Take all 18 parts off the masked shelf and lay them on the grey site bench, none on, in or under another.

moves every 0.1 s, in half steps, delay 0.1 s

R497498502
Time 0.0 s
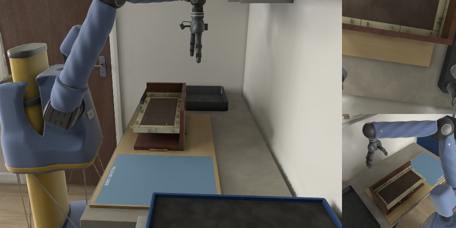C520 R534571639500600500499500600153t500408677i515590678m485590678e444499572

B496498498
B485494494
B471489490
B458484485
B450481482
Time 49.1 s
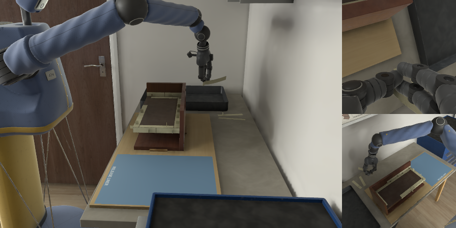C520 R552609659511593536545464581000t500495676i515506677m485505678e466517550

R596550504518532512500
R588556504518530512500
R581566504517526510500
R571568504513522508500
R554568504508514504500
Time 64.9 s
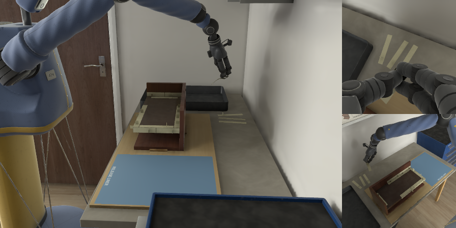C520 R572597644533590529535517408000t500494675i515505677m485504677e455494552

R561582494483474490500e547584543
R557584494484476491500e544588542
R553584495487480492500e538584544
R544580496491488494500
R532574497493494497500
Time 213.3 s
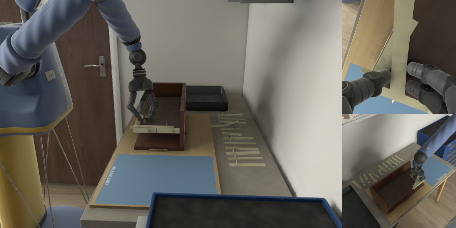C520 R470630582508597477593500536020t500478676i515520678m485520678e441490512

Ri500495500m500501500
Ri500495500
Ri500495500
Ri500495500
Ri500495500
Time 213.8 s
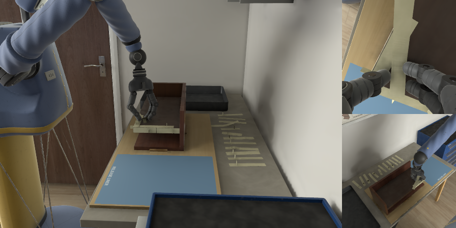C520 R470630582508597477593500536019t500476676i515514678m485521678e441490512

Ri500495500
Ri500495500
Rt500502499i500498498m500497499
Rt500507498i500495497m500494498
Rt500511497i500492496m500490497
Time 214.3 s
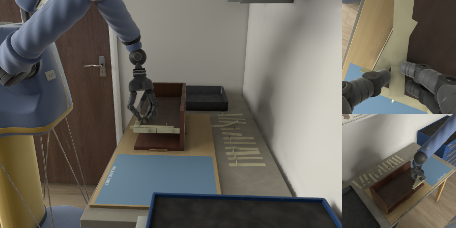C520 R470630582508597478593500536016t500477676i515511678m485519678e441490512

R497496502t500507498i500493497m500494498
R498492501
R498488501t500501500i500495498m500499500
R498484501
R498482501
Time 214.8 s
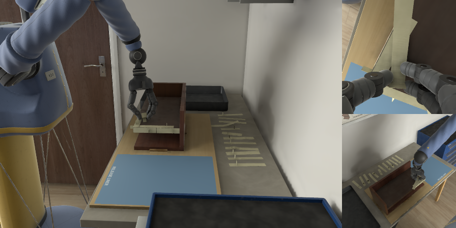C520 R470628582508597478593500536013t500479676i515511678m485518677e440489512

R498478501
R498472501t500503499
R499468498
R499466498
R498466501m500498500e483480497
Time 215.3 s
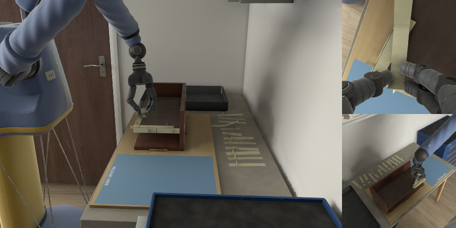C520 R470622582508597478593500536013t500479676i515510678m485518677e437487510

R500466503
R498466504i500496499
R498464504t500504499
R500458503
R498450501m500498499e473474497
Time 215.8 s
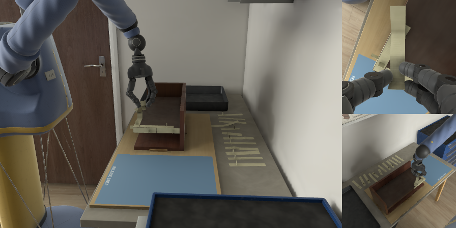C520 R470612582508597478593500536012t500479676i515509678m485517678e431481510

R498446501i500497499e460456506
R500444503t500504499m500497499e451444514
R500454503e462460512
R498470504i500497499
R500486500i500496499m500498500
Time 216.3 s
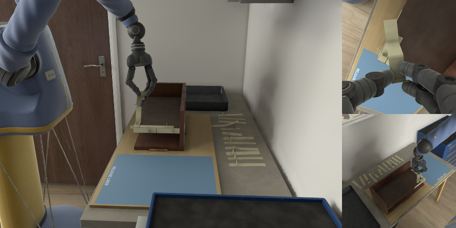C520 R470601582508597478593500536009t500481676i515509678m485515677e422470512

hold
hold
Rt500503499
Ri500495498
hold
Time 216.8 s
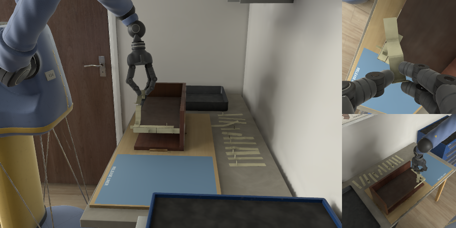C520 R470600582508597478593500536008t500481676i515508678m485514677e421470512

R498500504
R499502508
R497504517
R497508524
R497510527
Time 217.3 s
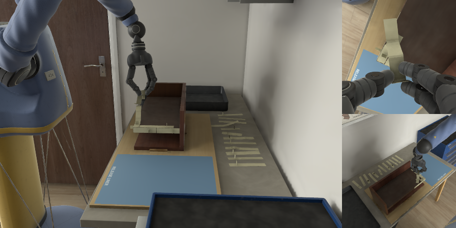C520 R470601584508597478593500536008t500481676i515508678m485514677e423470513

R498512528
R497514531
R497514531e520506525
R496514529
R497516527
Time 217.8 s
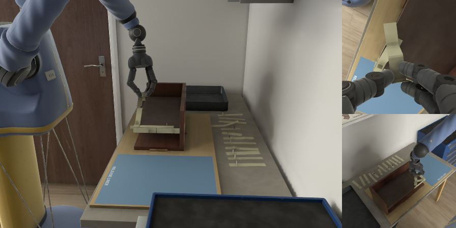C520 R470606592508597477593501536008t500481676i515508678m485514677e429471521

R496518525
R496520525
R496520525
R496518525m500499500
R494518523
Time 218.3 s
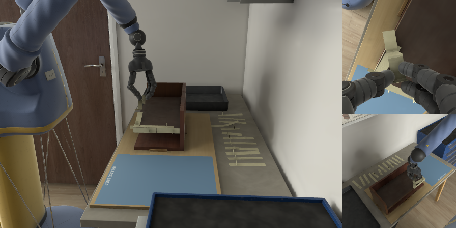C520 R469612598508597477593501536007t500482675i515508679m485514677e434475527

R496520522e515510519
R498518521
R496518522
R498518521
R497518519t500503500
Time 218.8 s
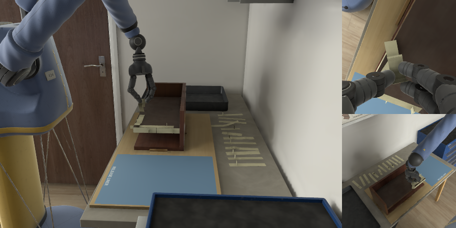C520 R469617603508597477593501536004t500483675i515507678m485513677e437476532

R496514515m500499500
R495508511t500503499i500497499m500498499
R497504507t500504499i500496499m500497499
Rt500505498i500495498
hold
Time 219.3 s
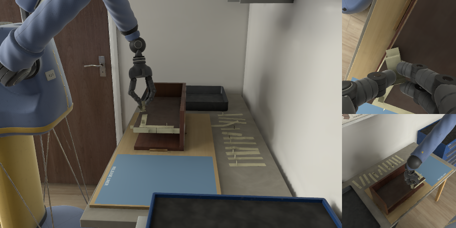C520 R469620606508597477593500536002t500484675i515505678m485512677e440479535

hold
hold
hold
hold
R498500504
hold
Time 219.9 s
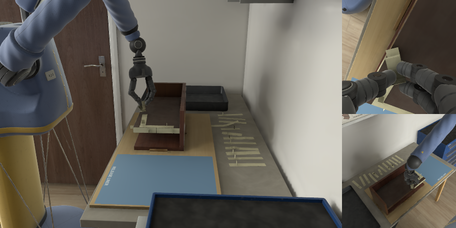C520 R469620606508597477593500536002t500484675i515506678m485511677e441479535

hold
hold
hold
hold
R499498506
R500498510
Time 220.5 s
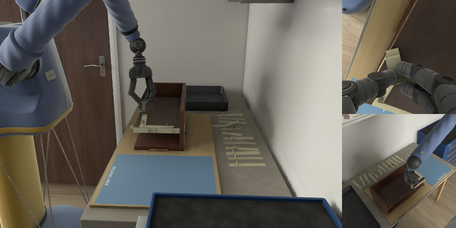C520 R469620606508597477593500536002t500484675i515506678m485511677e441479535

R499498513
R499500513t500505498i500494497m500498499
R499500513t500503499i500495497m500499499
R499498513
R498498511
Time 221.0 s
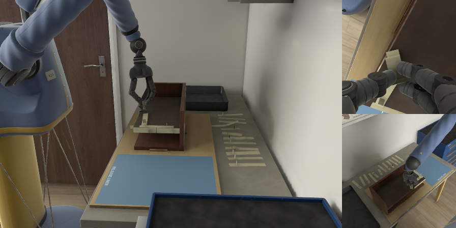C520 R469621608508597477593500536001t500485675i515506678m485511676e442479537

R500500510i500495498
R501500512
R499498513
R499498513
R499498513
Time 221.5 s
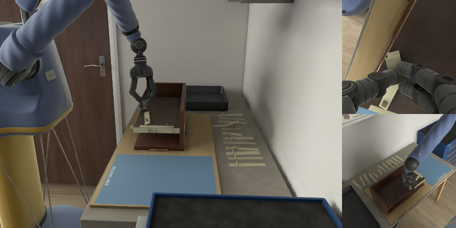C520 R469621611508597477593500536001t500485675i515506677m485510676e443480540

R501500512e502500510
R500500510
R498498511
R499498513
R501500512
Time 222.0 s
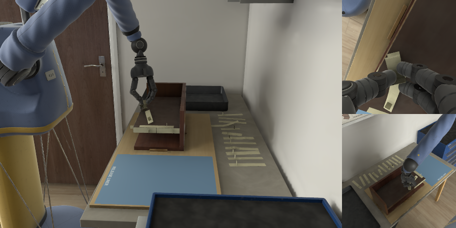C520 R470621614508597477593500536001t500485675i515506677m485510676e443480543

R499500513
R499498513
R498498511
R499498508
R500498507
